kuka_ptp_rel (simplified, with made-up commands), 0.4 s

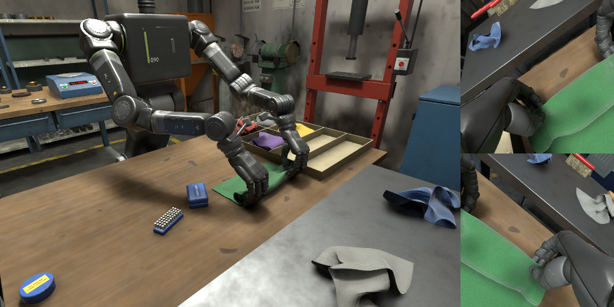R joints 47 7 -34 54 26 -61 19, 626 -93 837, -11 12 -99, 99 12 -9, 4, tips 17 42 122, 20 63 126, 4 60 126, -13 56 122, -28 56 109. L joints 48 8 -38 55 29 -60 21, 625 89 836, -11 -13 -99, -99 12 9, 4, tips 17 -42 122, 23 -61 126, 4 -60 126, -12 -55 122, -28 -56 110. Torso joints 371. Base. Camera 1051 -616 1272, -64 64 -42, 71 70 -2

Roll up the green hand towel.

R: PTP_REL {A1 -6.03, A2 4.30, A3 -1.12, A4 12.14, A5 -3.91, A6 5.05, A7 4.79}
R: GRIP(0.0)
R: SET_middle({middle_x 0.5, middle_y -1.0, middle_z -1.2})
L: PTP_REL {A1 -5.73, A2 3.66, A3 -0.24, A4 11.36, A5 -5.74, A6 4.59, A7 5.02}
L: GRIP(0.0)
